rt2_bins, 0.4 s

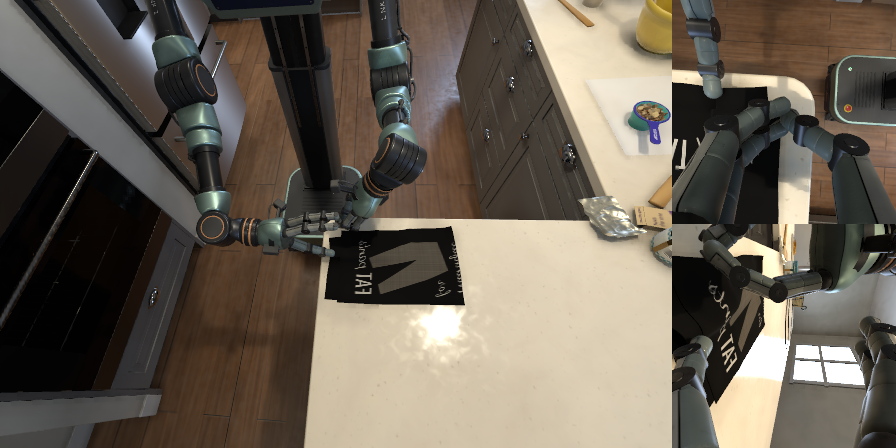R 592 161 1016, 0 99 -13, -4 13 99, 126, tips 0 -75 145, 12 74 147, -12 74 147. L 519 184 966, 4 -47 -88, -100 -2 -3, 0, tips 0 5 144, 12 -2 146, -12 -2 146. Camera 859 242 1586, -47 -11 -88, -6 99 -9

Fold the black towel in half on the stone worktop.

0 128 128 122 130 127 122 0 128 128 128 128 128 128 128 128 128 128 128 128 128 128 128 255 128 128 128 128 128 128 128 128 128
